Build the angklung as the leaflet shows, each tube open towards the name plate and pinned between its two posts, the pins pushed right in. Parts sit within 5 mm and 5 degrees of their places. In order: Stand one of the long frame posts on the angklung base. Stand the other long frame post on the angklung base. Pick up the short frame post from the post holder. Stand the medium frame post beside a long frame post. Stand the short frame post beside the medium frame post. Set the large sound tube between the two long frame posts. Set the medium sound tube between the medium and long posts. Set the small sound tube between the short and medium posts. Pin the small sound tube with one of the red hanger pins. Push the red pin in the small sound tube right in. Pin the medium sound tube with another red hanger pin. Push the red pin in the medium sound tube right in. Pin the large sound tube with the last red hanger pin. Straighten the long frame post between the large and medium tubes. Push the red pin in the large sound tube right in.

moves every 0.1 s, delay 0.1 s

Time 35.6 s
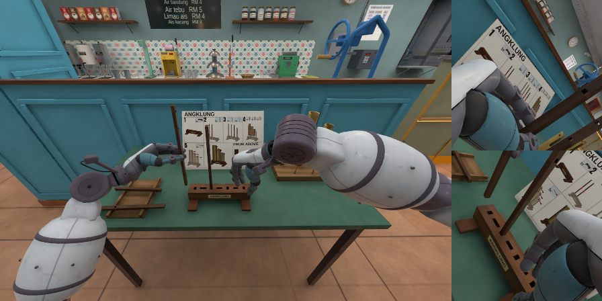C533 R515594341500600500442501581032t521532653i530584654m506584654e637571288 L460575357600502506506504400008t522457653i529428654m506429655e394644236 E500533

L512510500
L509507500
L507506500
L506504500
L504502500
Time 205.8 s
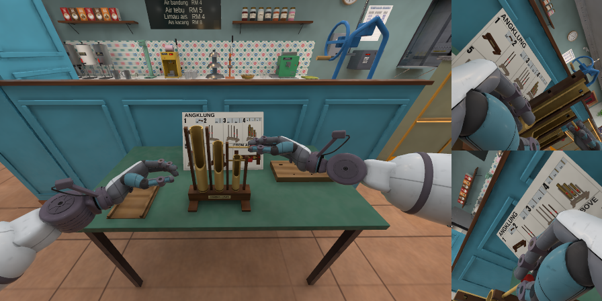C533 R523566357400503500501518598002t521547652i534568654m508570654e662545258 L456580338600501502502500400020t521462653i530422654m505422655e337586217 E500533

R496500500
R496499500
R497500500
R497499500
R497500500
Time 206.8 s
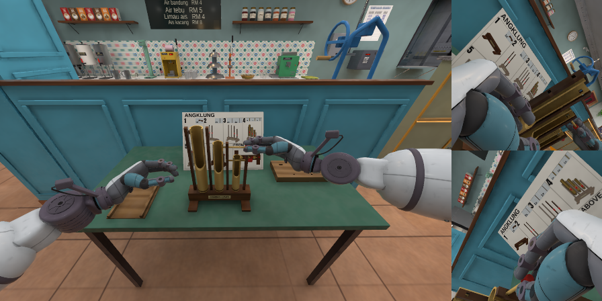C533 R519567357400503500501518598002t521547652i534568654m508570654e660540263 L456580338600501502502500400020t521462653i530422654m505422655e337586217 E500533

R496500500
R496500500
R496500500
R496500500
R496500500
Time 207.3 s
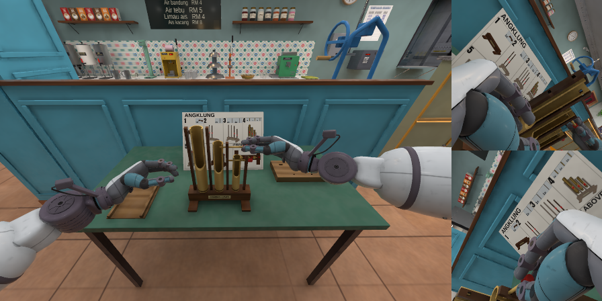C533 R517566357400503500501518598002t521547652i534568654m508570654e659538264 L456580338600501502502500400020t521462653i530422654m505422655e337586217 E500533

hold
R499500500
hold
hold
hold
R498500500
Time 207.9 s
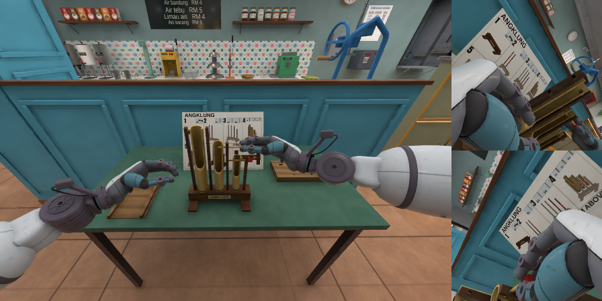C533 R516566357400503500501518598002t521547652i534568654m508570654e659537266 L456580338600501502502500400020t521462653i530422654m505422655e337586217 E500533

R497499500500499500500
R496499500
R496500500
R496500499
R495501499
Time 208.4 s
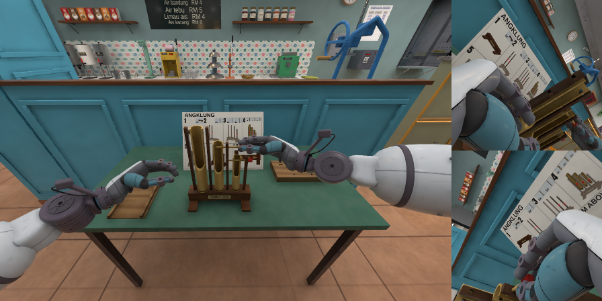C533 R514566357400503499500518598002t521547652i534568654m508570654e658537267 L456580338600501502502500400020t521462653i530422654m505422655e337586217 E500533

R495500500
R496500500
R497500500
R497500500
hold
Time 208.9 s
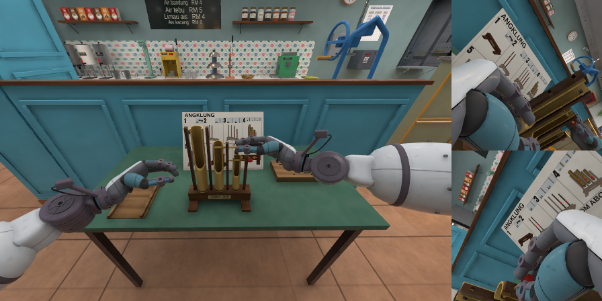C533 R512566357400503499500518598002t521547652i534568654m508570654e657535269 L456580338600501502502500400020t521462653i530422654m505422655e337586217 E500533

R498500500
R497500499
R496500499
R496500500
R497501500
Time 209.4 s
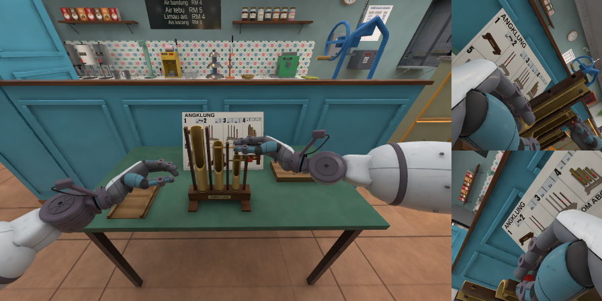C533 R510566357400503499500518598002t521547652i534568654m508570654e656534270 L456580338600501502502500400020t521462653i530422654m505422655e337586218 E500533

R498501500
R498501500
R498500500
R498500500
R498500500
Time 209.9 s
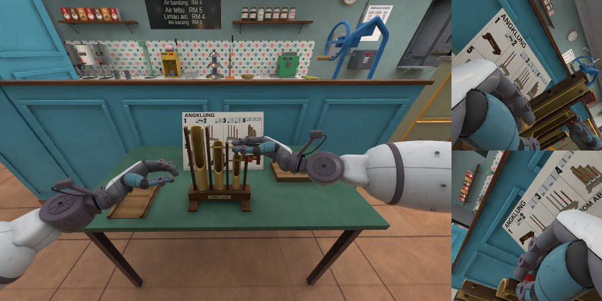C533 R509566357400503499500518598002t521547652i534568654m508570654e655533272 L456580338600501502502500400020t521462653i530422654m505422655e337586217 E500533

R498499500
R498499501
R498500501
R498501500
R498500499
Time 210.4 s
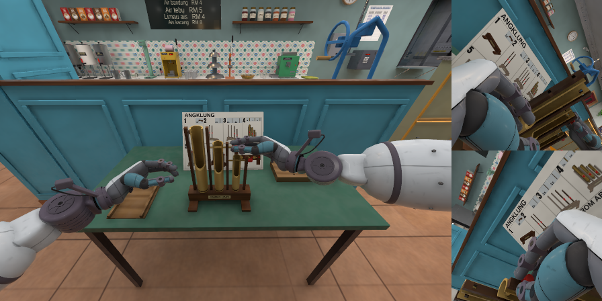C533 R508566357400503499500518598002t521547652i534568654m508570654e654532273 L456580338600501502502500400020t521462653i530422654m505422655e337586217 E500533

R498500499
R498500500
R498500501
R498500501
R499501500
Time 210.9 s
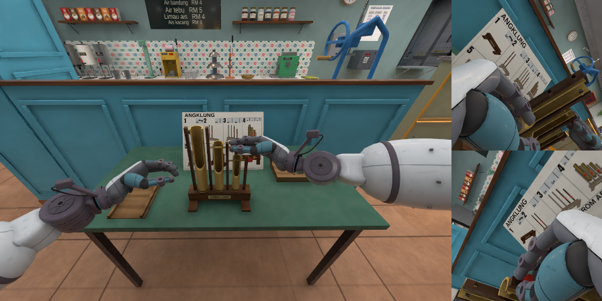C533 R507566357400503499500518598002t521547652i534568654m508570654e653532274 L456580338600501502502500400020t521462653i530422654m505422655e337586217 E500533

hold
hold
hold
R500500500t501504499i499498499m500498499
Rt499500500i500499500m500499500
Rt500499500i500501500m500501500
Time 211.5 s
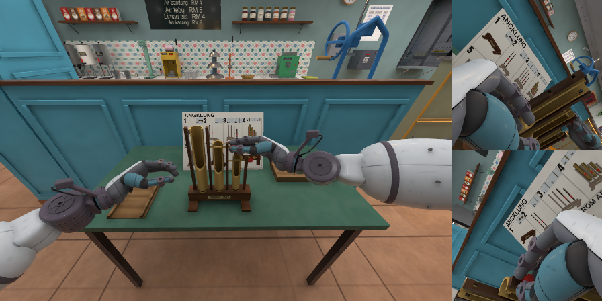C533 R507566357400503499500518598002t521547653i534568654m508570654e653531274 L456580338600501502502500400020t521462653i530422654m505422655e337586217 E500533

Ri500501500m500501500
Rt500499500m500501500
Rt500499500i500502500m500502500
Rt500497500i500503500m500504500
Ri500504500
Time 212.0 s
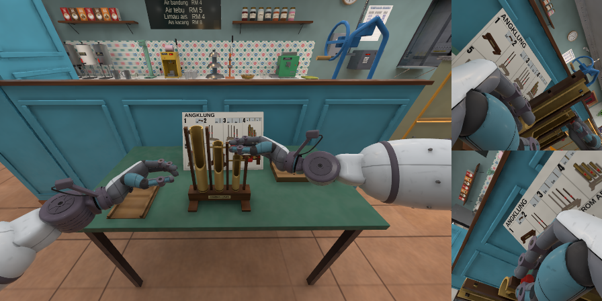C533 R507566357400503499500518598007t521545653i534570654m508573654e653531274 L456580338600501502502500400020t521462653i530422654m505422655e337586217 E500533

hold
Ri500503500m500499500
Rt500499500m500499500
Rm501500500
Rt500498500
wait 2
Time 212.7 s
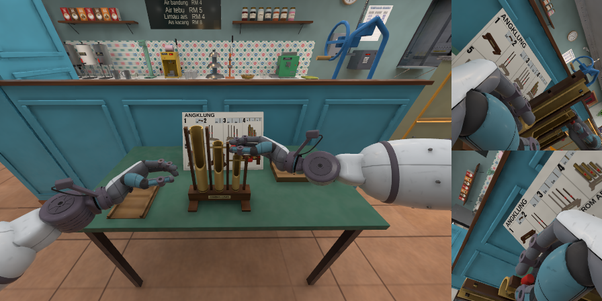C533 R507566357400503499500518598013t521541653i534575654m509575654e653531274 L456580338600501502502500400020t521462653i530422654m505422655e337586217 E500533

R501500500
R503500501
R506500501
R507499501
R508499500
R508499500
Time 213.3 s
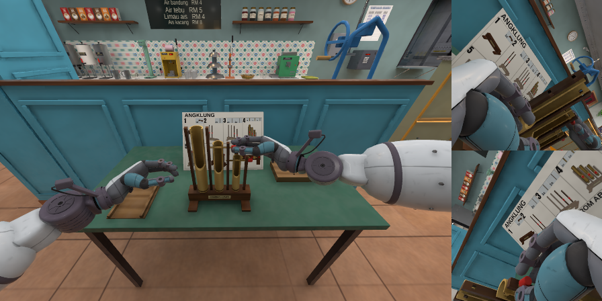C533 R509566357400503499500518598014t521541653i534575654m509575654e654533272 L456580338600501502502500400020t521462653i530422654m505422655e337586217 E500533

R507500500
R505500499
R503501499
hold
R501500500
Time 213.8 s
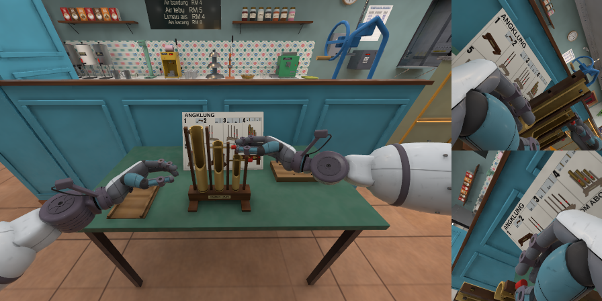C533 R512566357400503499500518598014t521541653i534575654m509575654e657535269 L456580338600501502502500400020t521462653i530422654m505422655e337586217 E500533

hold
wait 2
Rt501502500i500497500m500497500
Rt501504500i500495500m500496500
Rm500496500
Ri500495500m500495500
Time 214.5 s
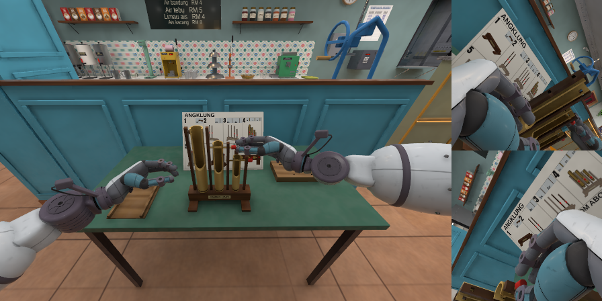C533 R512566357400503499500518598011t521542653i534573655m509573654e657535269 L456580338600501502502500400020t521462653i530422654m505422655e337586217 E500533

Rt500503500i500495500m500495500
Ri500495500m500495500
Rt500503501i499496500m500495500
Rt500503501m500497500
Rt500504500
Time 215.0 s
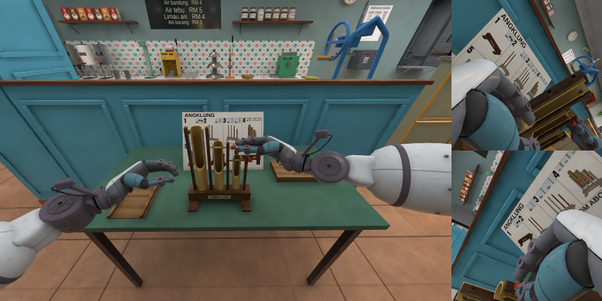C533 R512566357400503499500518598000t522547653i534565655m509565654e657535269 L456580338600501502502500400020t521462653i530422654m505422655e337586217 E500533

Rt500501500i500499500
Rt500504498i500497499m500498499
Rt500508497i499496498m499496498
Rt501510497i499495498m499495498
hold
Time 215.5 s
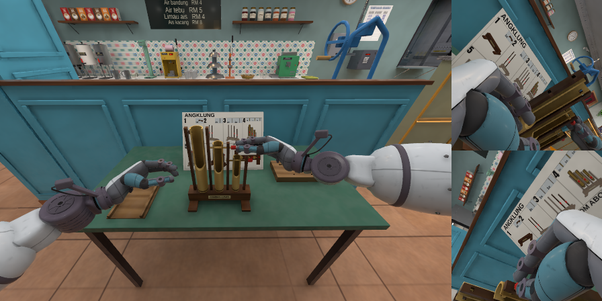C533 R512566357400503499500518598000t522550652i533563654m509563654e657535269 L456580338600501502502500400020t521462653i530422654m505422655e337586217 E500533

R499500500t500501500i500499500m500499500
R498500500
R497500500
R497500499
R497500499
R497500500
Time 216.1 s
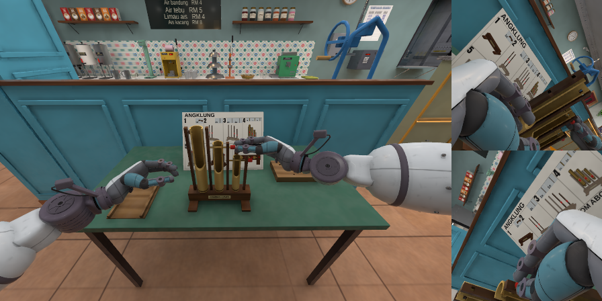C533 R511566357400503499500518598000t521550653i534563655m509563654e656534270 L456580338600501502502500400020t521462653i530422654m505422655e337586217 E500533

R497500501
R497501501
R498501500
R499500500
R499499500
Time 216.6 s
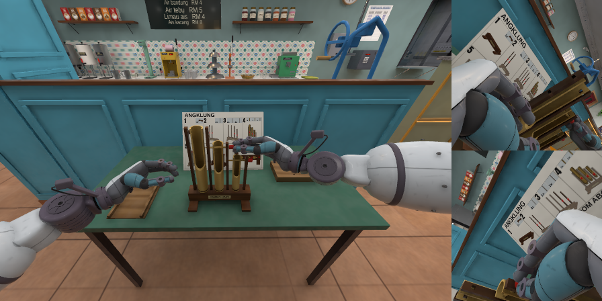C533 R510567357400503499500518598000t521550653i534563655m509563654e655534271 L456580338600501502502500400020t521462653i530422654m505422655e337586217 E500533

R499500500
R499501500
R499500500
R499500500
R498500500
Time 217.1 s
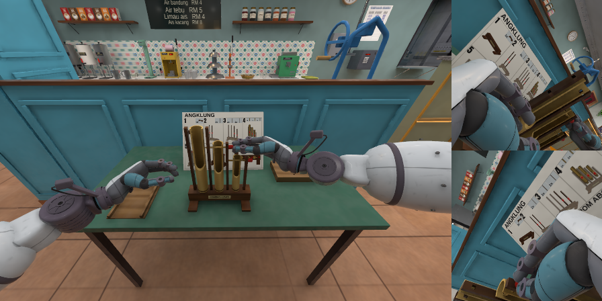C533 R509566357400503499500518598000t521550653i534563655m509563654e655533271 L456580338600501502502500400020t521462653i530422654m505422655e337586217 E500533

hold
hold
Rt501505498i499498499
Rt500503499
Ri500499499
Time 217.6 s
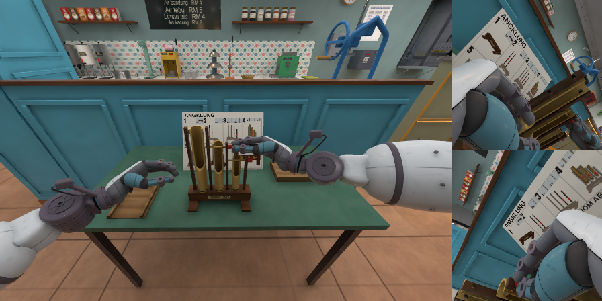C533 R509566357400503499500518598000t521550653i533563654m509563654e655533272 L456580338600501502502500400020t521462653i530422654m505422655e337586218 E500533

hold
hold
R501500500
R503500500t500499500i500502501m500503500
R506499500500500499500t500492500i500510501m500511500
R510499501t500487501i501514501m500514501
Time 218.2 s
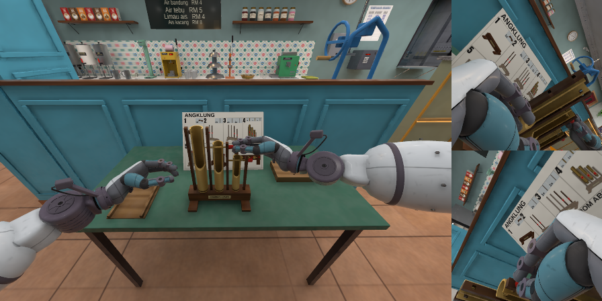C533 R510566357400503499500518598000t521550653i534564654m509563654e655533271 L456580338600501502502500400020t521462653i530422654m505422655e337586217 E500533

R515496502500500498500t500487501i500514501m500514501
R520494503500499497500i500509500
R524490503500499495500
R528489504501499493500
R530488506501499491500
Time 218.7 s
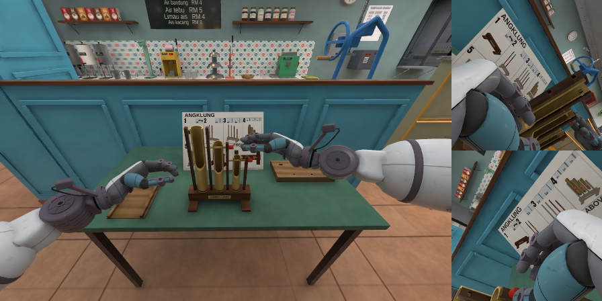C533 R518564358400508499500518598023t521536654i534580655m509580655e659534264 L455580338600501502502500400020t521462653i530422654m505422655e337586217 E500533

R532492507501499489500
R534497507501499487500
R537503508501499486500
R537507509502498484500
R538511511502498482500e505500488
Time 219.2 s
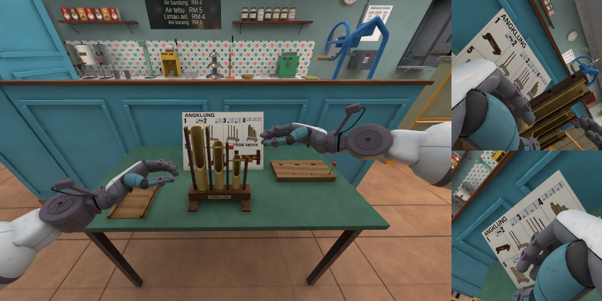C533 R537562362404528497502515599024t521536654i534580655m509580655e664528253 L456580338600500502502500400020t521462653i530422654m505422655e337586217 E500533

R537512512501498482500e503498492
R538513513501499482500e501498496
R538511512502498482500e502503496
R539510511502498482500
R539510510502499482500
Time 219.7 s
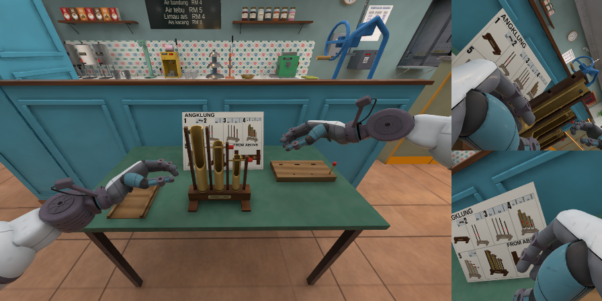C533 R558570368419558496503511599024t521536654i534580655m509580655e666529248 L456579338600501502502500400020t521462653i530422654m505422655e337586217 E500533

R538510511502499482500
R538513511501498482500
R539514511501498482500
R539514511502499482500
R538514512502499482500
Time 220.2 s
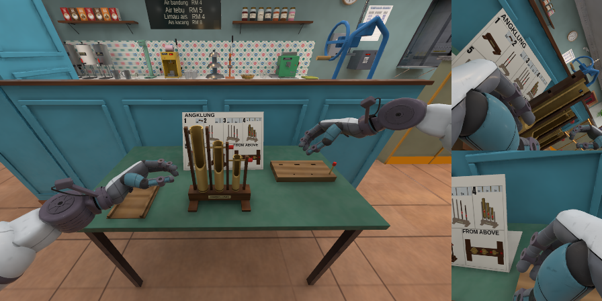C533 R581577374442581496503507600024t521536654i534580655m509580655e666528248 L456580338600501502502500400020t521462653i530422654m505422655e337586217 E500533

R537513512501498482500
R535511512501498482500
R536511512502498482500
R537512511502499482500
R535514509502499483500
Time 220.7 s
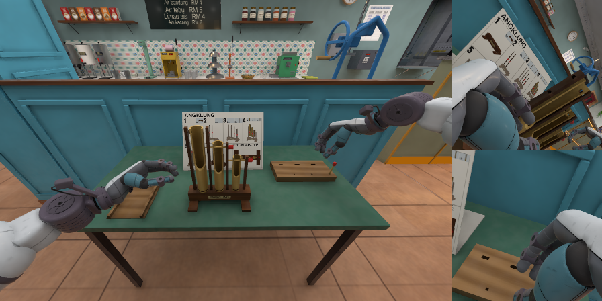C533 R603585380471596497501503600024t521536654i534580655m509580655e665528250 L456580338600501502502500400020t521462653i530422654m505422655e337586217 E500533

R531515507502499485500e498497504
R524514506501499488500
R518512506501499491500
R513513504501499494500
R509512503
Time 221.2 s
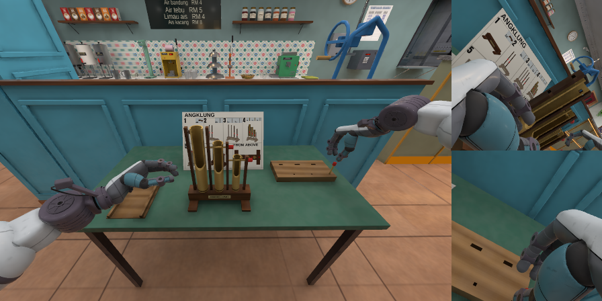C533 R619592385495600499500501600024t521536654i534580655m509580655e664527252 L456579338600501502502500400020t521462653i530422654m505422655e337586218 E500533

R508511502500500498500
R507509502500500498500
R505506502
R503503501501500499500
hold
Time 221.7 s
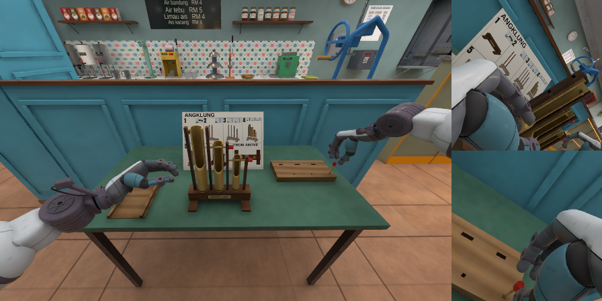C533 R624597386499600499499500600024t521536654i534580655m509580655e664528253 L456579338600501502502500400020t521462653i530422654m505422655e337586217 E500533

R500501500
hold
hold
hold
R500501499
R500502499
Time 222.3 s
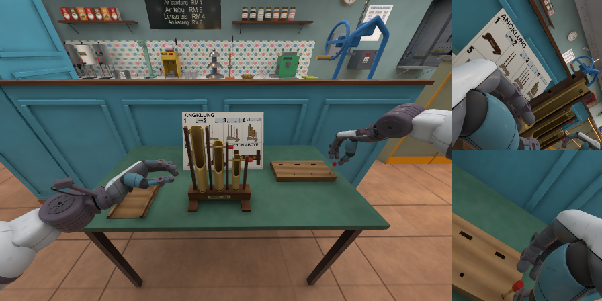C533 R624598386500600500499500600024t521536654i534580655m509580655e664529253 L456579338600501502502500400020t521462653i530422654m505422655e337586217 E500533

R500503500
R500505500
R500506500
R500506501
R500505501
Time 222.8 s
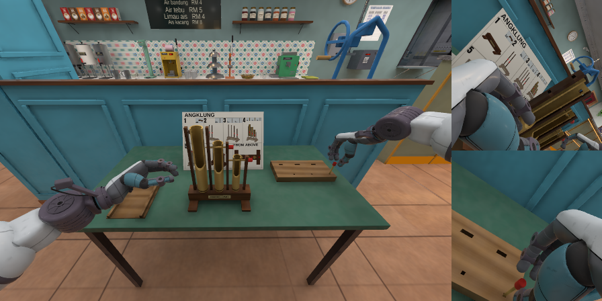C533 R624600386500600500499500600024t521536654i534580655m509580655e664529253 L456579338600501502502500400020t521462653i530422654m505422655e337586217 E500533

R500505501
R500506500
R500506500
R500506500
R500504500
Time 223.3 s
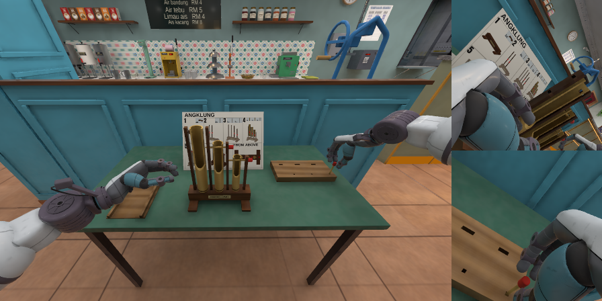C533 R624603386500600500499500600024t521536654i534580655m509580655e664530253 L456579338600501502502500400020t521462653i530422654m505422655e337586217 E500533

R500503500
hold
hold
Rt500503500i500499500m500499500
Rt500507500i500495500m500495500
Ri500494500m500494500
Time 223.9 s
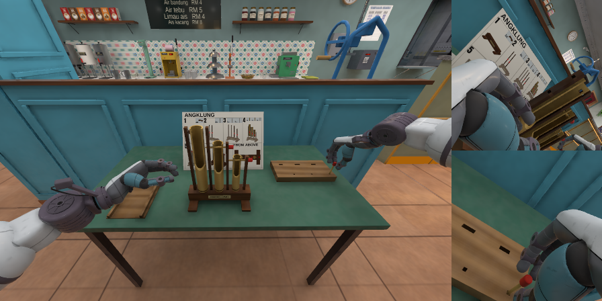C533 R624605386500600500499500600024t521536654i534580655m509580655e664530253 L456579338600501502502500400020t521462653i530422654m505422655e337586217 E500533

R500499501t500507500i500494500m500494500
Rt500506500i500494500m500494500e499497501
R500500500t500506500i500494500m500494500
Rt500506500i500494500m500494500
Rt500502499i499498499m500499499
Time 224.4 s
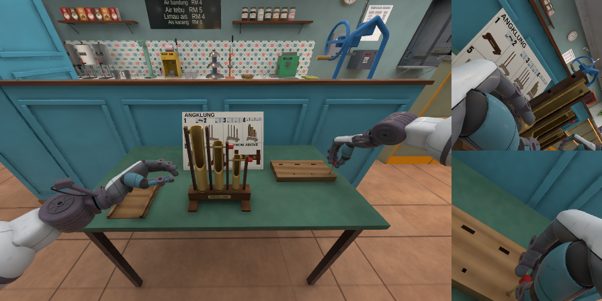C533 R624604386500600500499500600006t522545654i534572655m509571655e664530254 L456579338600501502502500400020t521462653i530422654m505422655e337586217 E500533

Rt500506497i499497498m500498498
Rt501510496i499496498m500497497
Rt501512496i499495498m500495498
hold
hold
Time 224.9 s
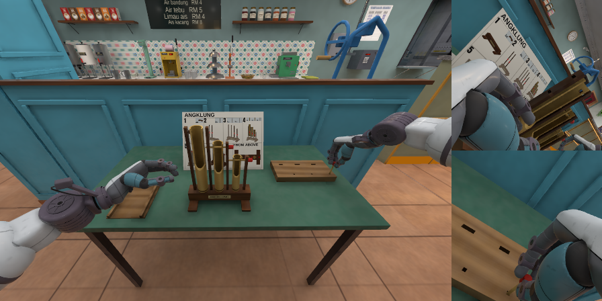C533 R624604386500600500499500600002t522548653i534570655m509570654e664530254 L456579338600501502502500400020t521462653i530422654m505422655e337586217 E500533

hold
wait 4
R500499500
R499497500
R499494500
R500492500
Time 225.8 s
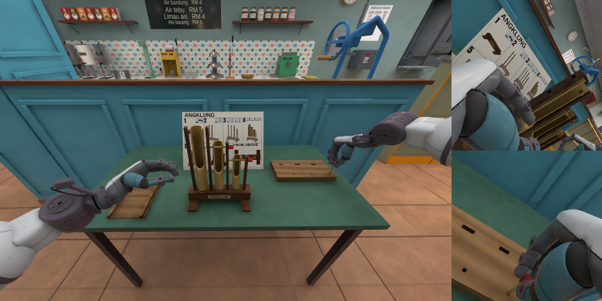C533 R624604386500600500499500600002t522548653i534570654m509570655e664530254 L456579338600501502502500400020t521462653i530422654m505422655e337586217 E500533

R500490500
R500489500
R500488500
R500488500
R500488501499500501500
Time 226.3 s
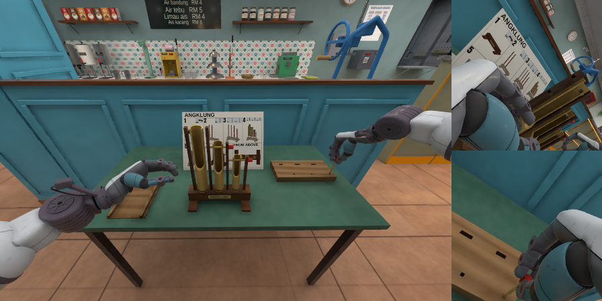C533 R624598386500600500499500600002t522548653i534570654m509570655e664529253 L456579338600501502502500400020t521462653i530422654m505422655e337586217 E500533

R499487501499500502500e499495501
R497483499500500504500e500493498
R494480496500501506500
R487477493499501509500
R481478492499501511500
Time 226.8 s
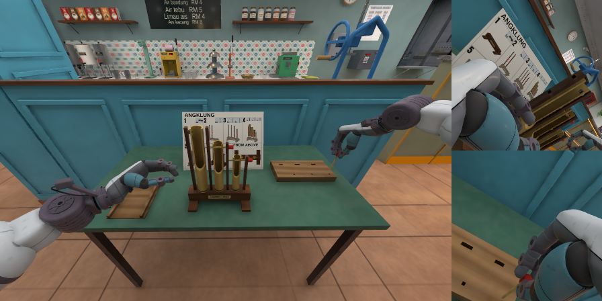C533 R622590386494600500500500600002t522548653i534570654m509570655e664527251 L456580338600501502502500400020t521462653i530422654m505422655e337586217 E500533

R474481492499501513500
R469484491498501515500
R466486491498501515500
R464487492499502515500e501500497
R464488491499502516500e501500497
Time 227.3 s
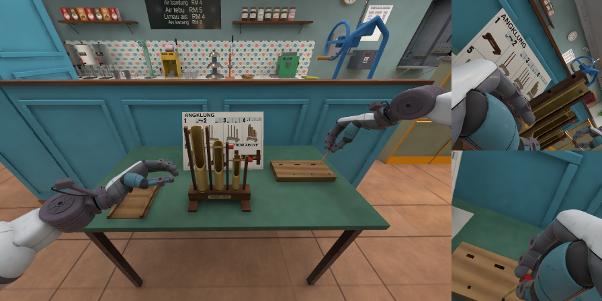C533 R606580381470595498502503600002t522548653i534570654m509570655e665528249 L456580338600501502502500400020t521462653i530422654m505422655e337586217 E500533

R465487490498501516500e501500497
R466488490498501515500
R466488491499501515500
R466488492499501515500
R466489492499502515500
